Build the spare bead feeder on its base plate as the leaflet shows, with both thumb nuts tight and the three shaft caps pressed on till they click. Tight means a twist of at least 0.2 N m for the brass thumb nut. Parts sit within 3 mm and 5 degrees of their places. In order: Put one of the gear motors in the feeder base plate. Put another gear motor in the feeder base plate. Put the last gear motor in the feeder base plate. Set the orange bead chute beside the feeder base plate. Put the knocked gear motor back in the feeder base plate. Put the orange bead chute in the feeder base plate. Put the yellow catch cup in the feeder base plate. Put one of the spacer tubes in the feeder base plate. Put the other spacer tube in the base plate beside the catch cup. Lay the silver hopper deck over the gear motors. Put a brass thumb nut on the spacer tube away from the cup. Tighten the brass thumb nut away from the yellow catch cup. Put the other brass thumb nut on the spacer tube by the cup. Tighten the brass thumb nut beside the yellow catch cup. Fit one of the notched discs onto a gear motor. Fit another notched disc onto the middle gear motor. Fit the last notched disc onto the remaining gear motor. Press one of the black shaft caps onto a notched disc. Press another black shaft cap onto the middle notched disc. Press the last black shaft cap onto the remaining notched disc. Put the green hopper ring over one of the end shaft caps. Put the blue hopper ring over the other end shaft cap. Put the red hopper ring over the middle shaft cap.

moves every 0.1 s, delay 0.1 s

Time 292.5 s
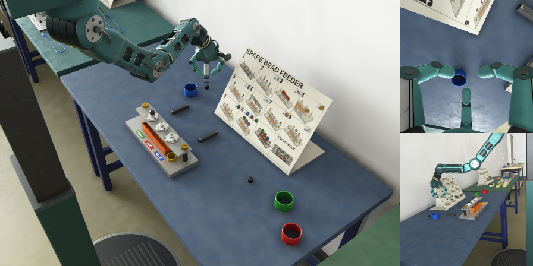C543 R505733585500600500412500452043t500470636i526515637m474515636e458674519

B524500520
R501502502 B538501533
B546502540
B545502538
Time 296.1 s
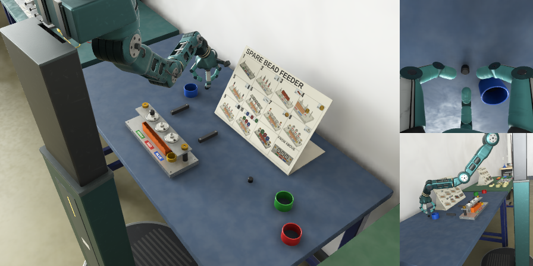C543 R506761612500600500420499440037t500474636i523513637m476514636e468696540

R500518500t500503500i496497500m504498500
R500510500i496497500m504498500
Rt500503500i496497500m504498500
Rt500503500i496497500m504498500
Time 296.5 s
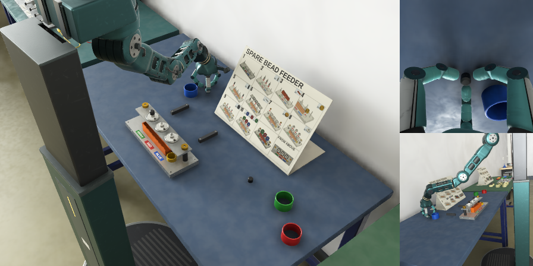C543 R506768612500600500420499440027t500477636i518511637m481511636e468695542

Rt500503500i496497500m504498500
Rt500504500i495497500m504498500
Rt500504500i495497500m504498500
Rt500504500i495497500m504498500
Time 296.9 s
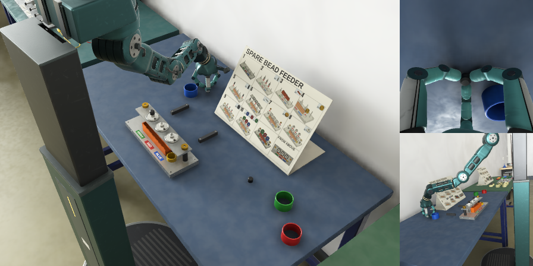C543 R506768612500600500420500440017t500482636i513508637m485508636e468695542

Rt500499500i499499499m501500500
Rt500503497i495497495m505497496
R500500500t500507495i490494491m510494492
R500496500t500509494i488493490m512493490
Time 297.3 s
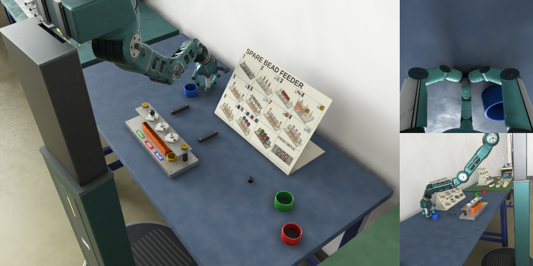C543 R506768612500600500420500440014t500483636i511506636m487508636e468695542

R500486500
R500476499i489493492
R499466493500501500500t500506497i490494493m510494493
R498461485500502500500t500505497i492495494m509495494
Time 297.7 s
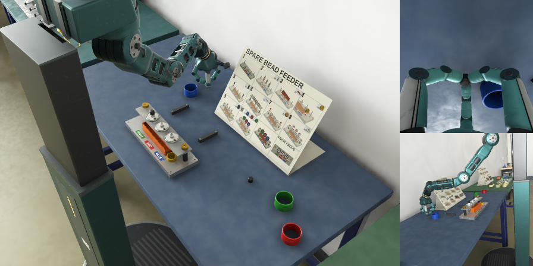C543 R506760612500600500420500440013t500484635i511506636m487508636e468696541

R497465473500503500500t500506497i490494493m510494493
R497473461499504500500t500507496i489494492m511493492
R496483455499504501500m512493491
R495488452499503501500
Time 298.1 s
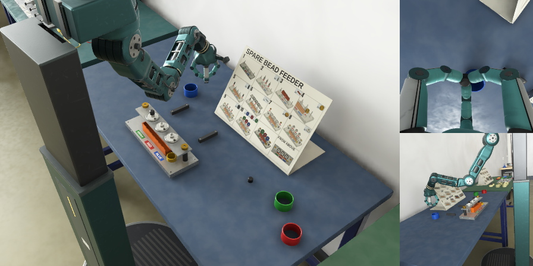C543 R504746599501600501417501444013t500484635i511506636m487508636e465704531

R495491451499503501500
R495492451499503500500
R495493451499503500500
R496493451499504500500
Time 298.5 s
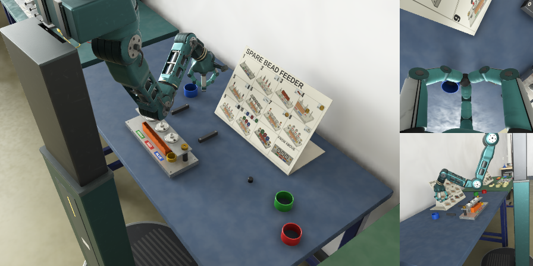C543 R502742578500600501415501448013t500484635i511506636m487507636e461713517

R495492452499504501500
R495492452499503501500
R496493455499503500500
R496494460498503500500
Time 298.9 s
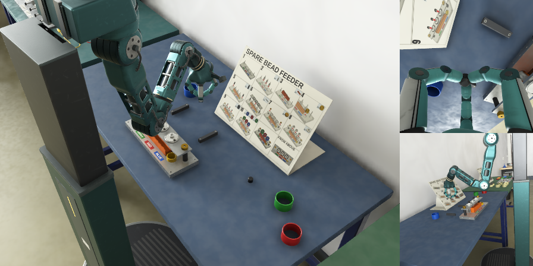C543 R500739557500600501412500452013t500484635i511506636m487507636e457717503

R497496469
R498497478499501500500
R499499489t500506497i491495494m510494493
R500500497t500505497i493496495m508495494
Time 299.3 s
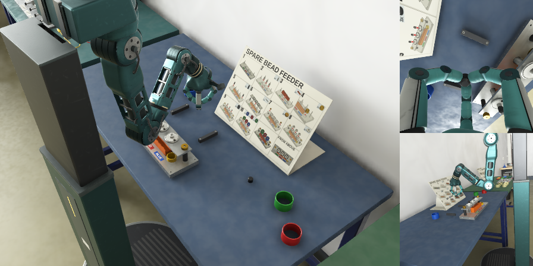C543 R498737545500600500411500455013t500484635i511506636m487507636e453719495

Rm508495494
Rm508495494
Rm508495494 B499500500
B491500505
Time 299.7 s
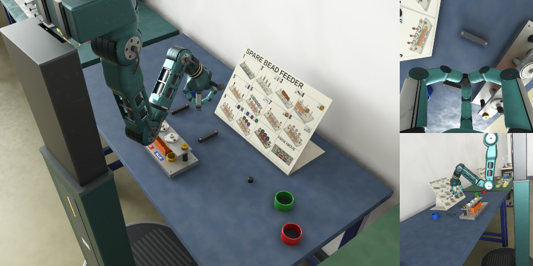C543 R498737545500600500411500455013t500484635i511506636m487507636e453719494

B477500513
R498499498500501500500 B462499519
B451499523
B445499526
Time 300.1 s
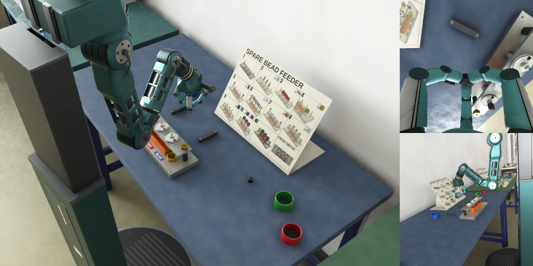C543 R487737541499600499413499451013t500484635i511506636m487507636e445719489

R498499498 B446499527
B453499525
B465500519
B481500510
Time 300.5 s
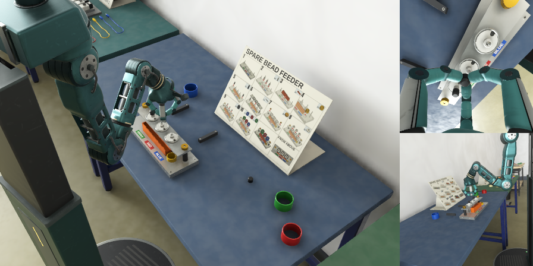C543 R465736528500600500417500444013t500484635i511506636m487507636e428719474

R503501503
hold
hold
hold
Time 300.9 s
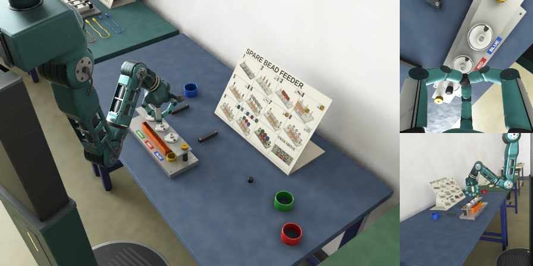C543 R463737527500600500417500444013t500484635i511506636m487507636e425719471

hold
hold
hold
R501501501
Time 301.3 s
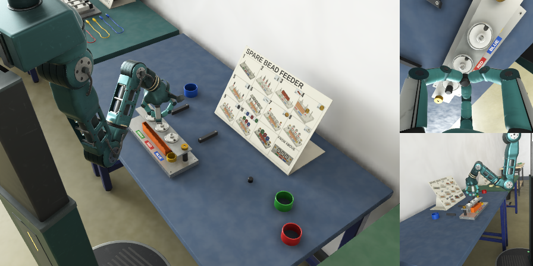C543 R462736527500600500418500443013t500484635i511506636m487507636e425719471

hold
hold
R502500502
R504501504
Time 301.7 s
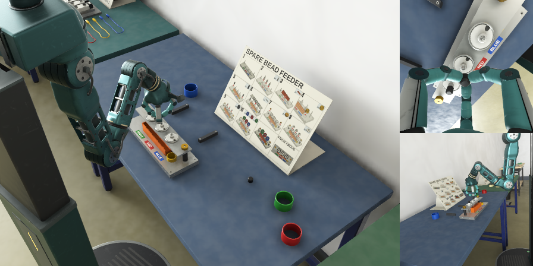C543 R463737528500600500418500443013t500484635i511506636m487507636e425719471

R503507504m508494493
R501512502
R500510500
hold
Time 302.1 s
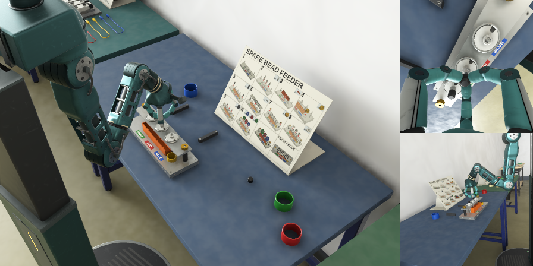C543 R464740529500600499418499443013t500484635i511506636m487507636e424719471

Rm508494493
Rm508494493
Rm508494494
R500502499m508494494
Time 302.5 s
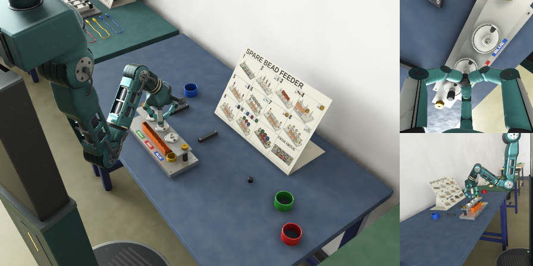C543 R464741529500600500418500443013t500484635i511506636m487507636e424719470

R499503498m508494493
R499504498m508494493
R500505499m508494493
R500506500m508494494
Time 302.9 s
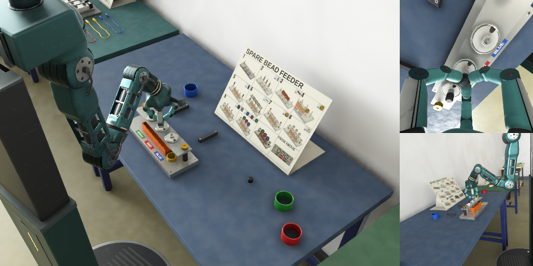C543 R464742528500600500418500443013t500484635i511506636m487507636e424719469

R500506500m508494494
R500506500m508494493
R500505500m508494493
R500505500m508494493
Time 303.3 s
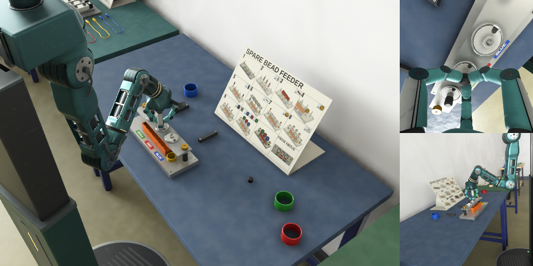C543 R464745528500600500418500443013t500484635i511506636m487507636e423719468

R500505500m508494494
Ri493495495m509493493
Rt500506497i492495495m510493493
Rt500507496i490494494m511492492
Ri490493493m511492491
Rt500506497i492495495m509494494
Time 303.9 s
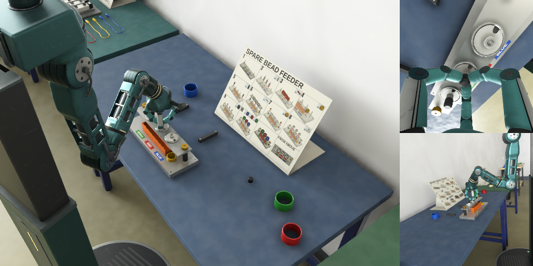C543 R464745528500600500418500443013t500484635i511506635m487508635e423719467

R500502500t500502499i497498498m503498498
R501501500t500499500i501500500m499500500
R501500500t500498500
Rt500498500i502501500m498501500
R500499500t500498500i502501500m498501500
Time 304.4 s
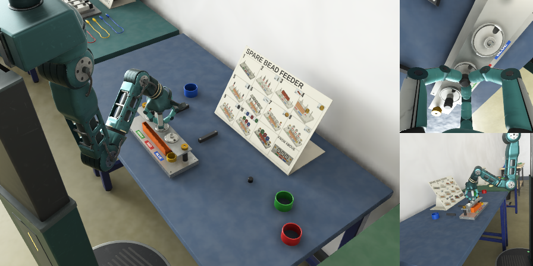C543 R464745528500600500418500443015t500482635i512507635m486508635e423720467

Rt500495500i507504500m495503500
R500498500t500489502i512507501m490506501
R500496500i512507501m490506501
R500487500t500494501
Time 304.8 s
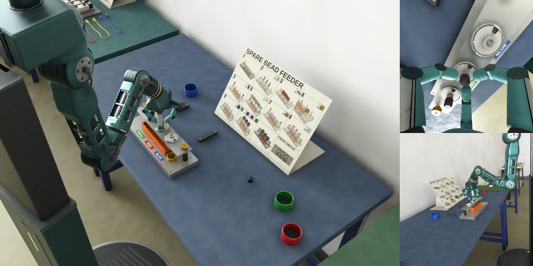C543 R464745528500600500418500443033t500473636i521512636m479512636e423719467

R501476499500501500500
R509467495500504500500
R518466489500508500500
R530480482500510500500
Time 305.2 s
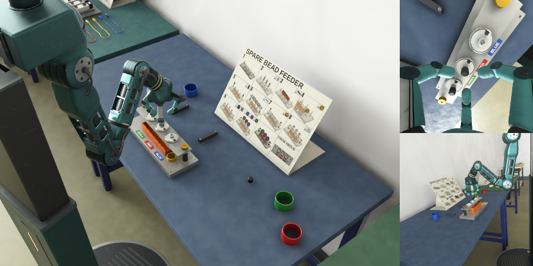C543 R466734527500600500415500447044t500470637i526515636m474515636e426719472

R539497476499510500500
R542509473499510501500
R542514473500511500500
R541515474500511499500
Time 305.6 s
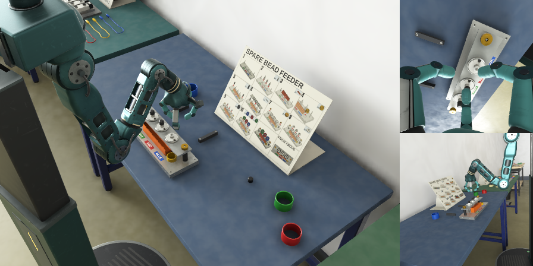C543 R483733516499600500408499461044t500470637i526515636m474515636e431718474

R540516475499511499500
R541516475499511499500
R542516475500511499500
R541516475500510499500
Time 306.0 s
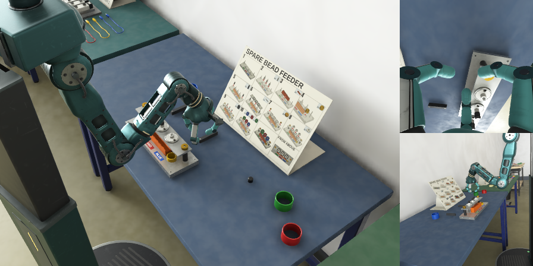C543 R500740505499600500403499476044t500470637i526515636m474515636e436718472

R541516474500510499500
R541515474500511499500
R541515475499511498500
R541516475499511498500
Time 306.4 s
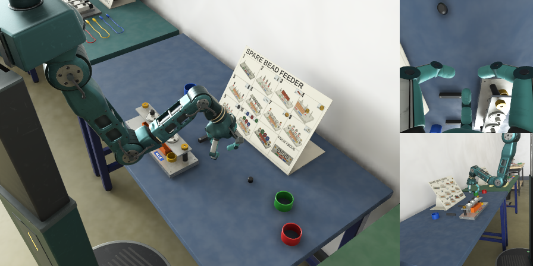C543 R518746494499600500400499492044t500470637i526515636m474515636e444716471

R541516476500510499500
R538514477500510499500
R534513480500509499500
R526510485500507499500
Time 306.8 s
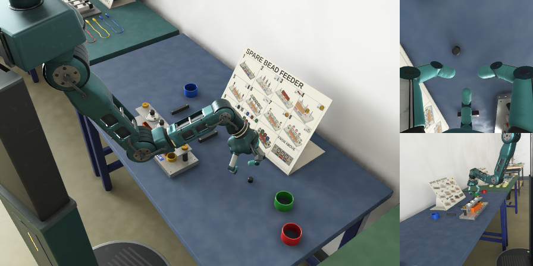C543 R535753483499600500400499507044t500470637i526515636m474515636e454712470

R518507489499505499500
R509503495
R503501499
hold
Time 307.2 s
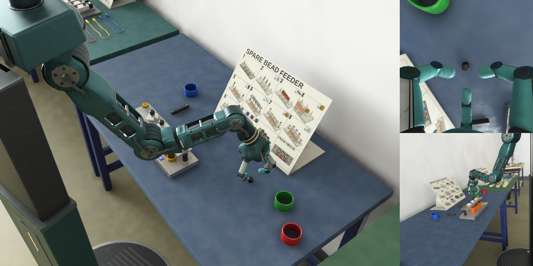C543 R542755479499600500401499513044t500470637i526515636m474515636e461709469

hold
hold
hold
R500510501t500502500i496498500m504498500
R500520502
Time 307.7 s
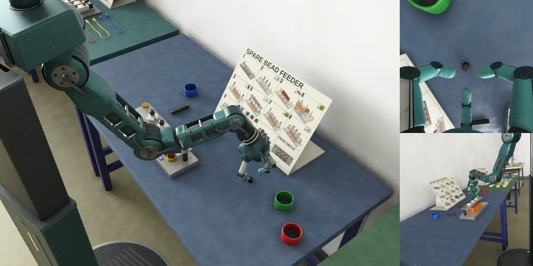C543 R542756479500600499401500513044t500470637i526515636m474515636e460709469

R499525502t500505500i496498500m504498500
R500524501t500505500i496498500m504498500
R500518500i496498500m504498500
R500510500501500499500t500503500i496498500m504498500
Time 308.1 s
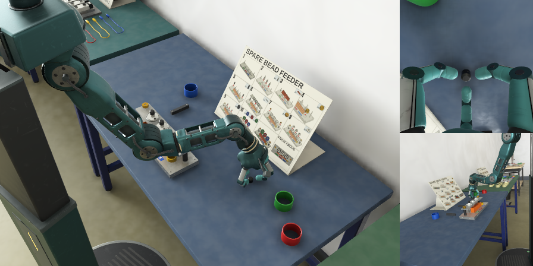C543 R541766480499600499401499513033t500475637i521512636m479512636e460709469

Rt500503500i496498500m504498500
Rt500504499i496498500m504498500
R500500500t500504499i496498500m504498500
Rt500504500i496497500m504498500
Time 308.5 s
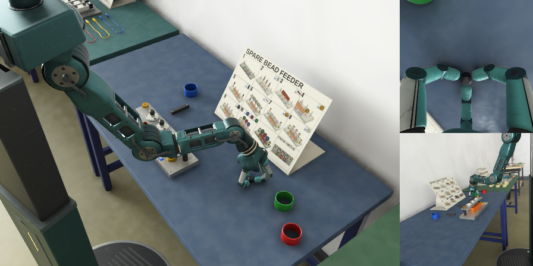C543 R542768480500600500401500513023t500479636i517510636m483510636e459710469

Rt500504500i496497500m504498500
Rt500504500i496497500m504498500
Rt500501500i499500500m502499500
Rt500502498i495497496m504498497
Rt500506495i491495492m509495492
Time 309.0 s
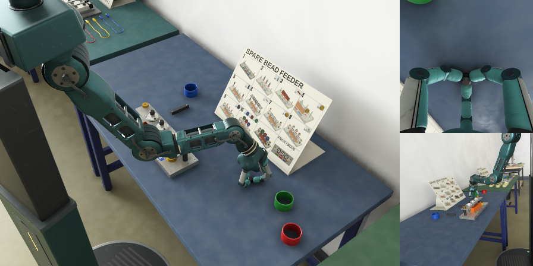C543 R542768480500600500401500513015t500483637i513508637m487508637e459710469

Rt500509494i487493490m512493490
R500498500t500508495
R499496500i489494492
R491493504500498500500
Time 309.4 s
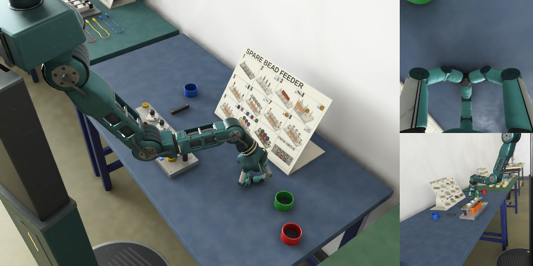C543 R542768480500600500401500513013t500484635i512507635m487507635e459710469

R480490510500495500500
R469485516500493500500
R462481520500491500500
R459480521500491501500
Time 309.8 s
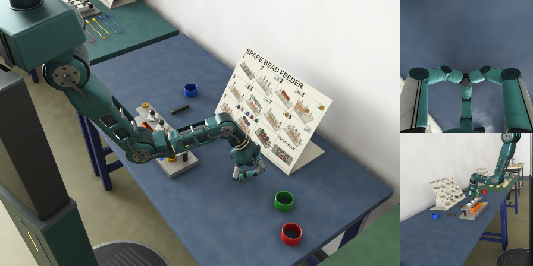C543 R534763484501600500400501507013t500484635i512507635m487507635e452713469

R459480521500491501500
R459480521500490501500
R459480521500490501500
R459480521500490501500
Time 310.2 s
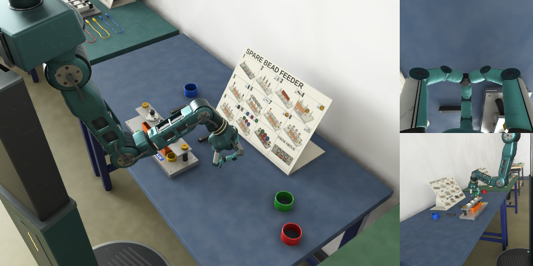C543 R516754493501600500400501493013t500484635i512507635m487507635e439717469

R459480521500490501500
R459480521500491501500
R459480521500491501500
R459480521500490501500
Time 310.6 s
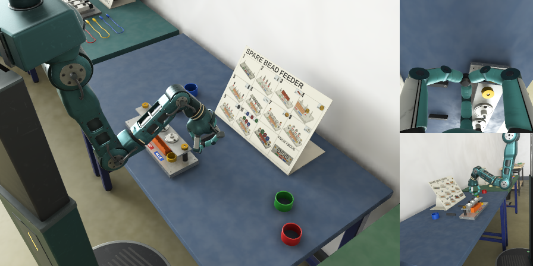C543 R498745502501600500402501478013t500484635i512507635m487507635e431719468

R459482522500490501500
R462487520500491502500
R465494518500492502500
R476504513500494501500
